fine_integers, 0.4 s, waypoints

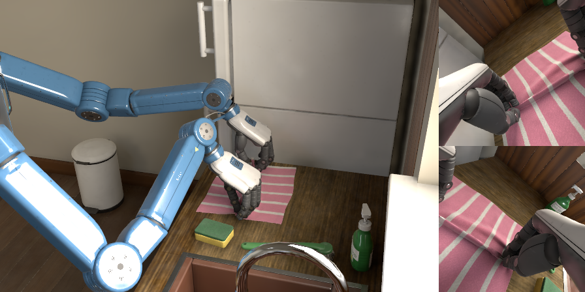R 722 -332 21, -3 3 -100, 74 -67 -4, 0, tips 21 55 177, 30 70 178, 6 70 178, -18 70 173, -40 73 155. L 859 -166 20, -3 3 -100, -74 68 4, 0, tips 23 -59 173, 30 -80 176, 6 -81 176, -17 -81 172, -39 -83 155. Camera 105 -1440 1001, 38 77 -52, 88 -47 -4
72237,-33225,2117,-28383,-12525,292,0,2106,5530,17748,2970,7019,17796,613,7010,17805,-1767,7024,17295,-3954,7306,15520,85906,-16605,1975,12570,-28596,-573,26,2296,-5912,17322,2981,-8028,17614,618,-8108,17644,-1743,-8057,17245,-3931,-8324,15497

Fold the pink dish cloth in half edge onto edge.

72154,-33209,1673,-28378,-12531,312,0,2251,6818,17371,2893,6333,17598,632,6762,17718,-1766,7075,17291,-3936,7364,15518,85857,-16450,1516,12569,-28569,-693,0,2295,-6199,17230,2984,-7716,17629,617,-8039,17637,-1742,-7899,17246,-3930,-8199,15497
